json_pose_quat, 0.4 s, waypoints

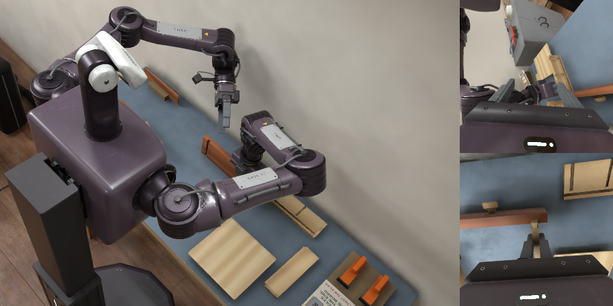R 472 -134 95, -1 0 -100, -2 -100 0, 11. L 467 -19 272, -59 -63 -50, 33 37 -87, 89. Base. Camera -322 -585 1367, 52 35 -78, 68 -72 13
{"right": {"position": [0.472, -0.134, 0.095], "rotation": [0.001, -1.000, 0.009, 0.003], "gripper": 0.011}, "left": {"position": [0.467, -0.019, 0.272], "rotation": [0.186, -0.315, -0.806, 0.466], "gripper": 0.089}, "base": [0.000, 0.000, 0.000]}

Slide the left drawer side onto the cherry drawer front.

{"right": {"position": [0.472, -0.133, 0.066], "rotation": [0.000, -1.000, 0.010, 0.003], "gripper": 0.000}}
